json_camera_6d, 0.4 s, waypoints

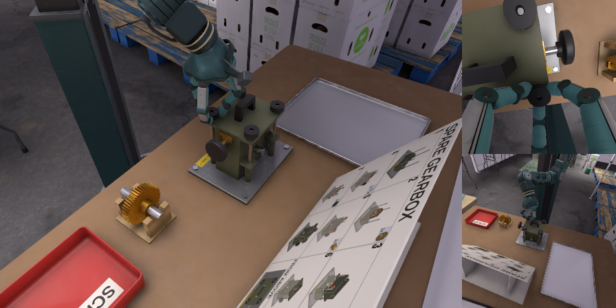R -41 -89 670, -1 71 70, -97 16 -18, 23, tips 0 -20 152, 18 10 152, -17 10 152. Base. Camera 571, 1 -71 -70
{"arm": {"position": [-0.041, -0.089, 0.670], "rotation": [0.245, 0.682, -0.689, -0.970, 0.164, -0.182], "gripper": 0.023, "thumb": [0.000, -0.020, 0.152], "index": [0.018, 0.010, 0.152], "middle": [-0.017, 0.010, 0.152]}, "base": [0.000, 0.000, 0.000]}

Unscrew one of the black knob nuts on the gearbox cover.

{"arm": {"position": [-0.041, -0.091, 0.668], "rotation": [0.726, 0.490, -0.483, -0.688, 0.506, -0.520], "gripper": 0.008, "thumb": [0.000, 0.010, 0.133], "index": [-0.018, -0.011, 0.122], "middle": [0.019, -0.011, 0.122]}, "base": [0.000, 0.000, 0.000]}
